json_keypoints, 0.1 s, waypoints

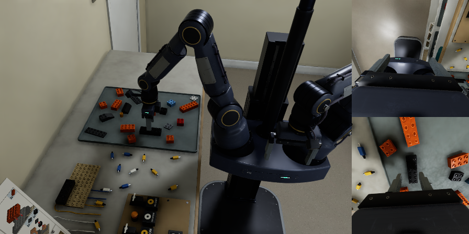R -2 -503 64, 0 0 -100, -100 -1 0, 47. L 308 -21 264, 0 0 -100, 0 -100 0, 110. Base. Camera 945 -304 906, -77 -7 -64, -12 99 4
{"right": {"points": [-2.0, -503.7, 184.4, 31.4, -502.9, 64.4, -35.2, -503.6, 64.4]}, "left": {"points": [308.0, -21.0, 384.1, 307.9, -85.8, 264.0, 307.9, 44.2, 264.2]}, "base": [0.0, 0.0, 0.000]}

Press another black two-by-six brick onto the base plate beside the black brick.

{"right": {"points": [-5.9, -501.3, 183.2, 27.3, -499.9, 63.1, -39.3, -501.3, 63.2]}, "left": {"points": [308.7, -21.2, 383.9, 308.6, -86.2, 263.9, 308.6, 43.8, 263.9]}, "base": [-0.2, 0.6, 0.000]}
